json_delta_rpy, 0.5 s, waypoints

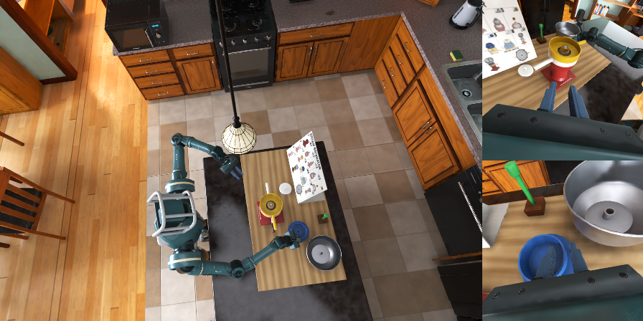R 748 -154 1009, 73 12 -67, 16 -99 0, 27. L 419 248 1247, 54 -63 -56, -76 -65 0, 24. Base. Camera 446 -385 2900, 0 41 -91, 99 -15 -7

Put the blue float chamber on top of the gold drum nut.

{"right": {"position": {"x": 10.7, "y": 1.4, "z": -29.0}, "rotation": {"roll": 0.0, "pitch": -0.1, "yaw": 0.0}}, "left": {"position": {"x": -0.2, "y": -0.1, "z": 0.0}}, "base": {"forward": -0.3, "left": 0.2, "turn_left": 0.0}}
